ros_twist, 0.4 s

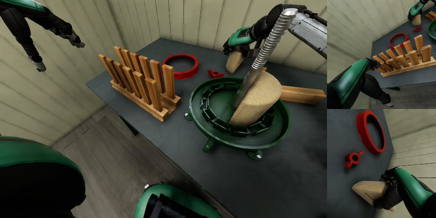R 822 -49 76, 50 -18 -85, 33 94 0, 56, tips 15 8 125, 21 79 126, 4 78 126, -13 78 122, -27 82 109. L 378 402 275, 0 0 -100, -100 0 0, 96, tips 15 12 123, 21 -106 124, 4 -106 125, -13 -107 122, -28 -104 102. Base. Camera 217 34 383, 52 32 -79, 37 -92 -13

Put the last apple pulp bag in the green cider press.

right_twist: {linear: {x: 0.000, y: 0.000, z: 0.000}, angular: {x: 0.00, y: 0.00, z: 0.00}}
right_gripper: {position: 0.038}
right_thumb: {thumb_x: 0.001, thumb_y: 0.035, thumb_z: -0.004}
right_index: {index_x: -0.001, index_y: -0.019, index_z: -0.004}
right_middle: {middle_x: 0.002, middle_y: -0.002, middle_z: -0.002}
right_ring: {ring_x: 0.001, ring_y: -0.001, ring_z: -0.001}
right_little: {little_x: 0.000, little_y: -0.017, little_z: 0.000}
left_twist: {linear: {x: 0.000, y: 0.000, z: 0.000}, angular: {x: 0.00, y: 0.00, z: 0.00}}
left_gripper: {position: 0.096}
left_thumb: {thumb_x: 0.000, thumb_y: 0.000, thumb_z: 0.000}
left_index: {index_x: 0.000, index_y: 0.000, index_z: 0.000}
left_middle: {middle_x: 0.000, middle_y: 0.000, middle_z: 0.000}
left_ring: {ring_x: 0.000, ring_y: 0.000, ring_z: 0.000}
left_little: {little_x: 0.000, little_y: 0.000, little_z: 0.000}
cmd_vel: {linear: {x: 0.000, y: 0.000}, angular: {z: 0.002}}
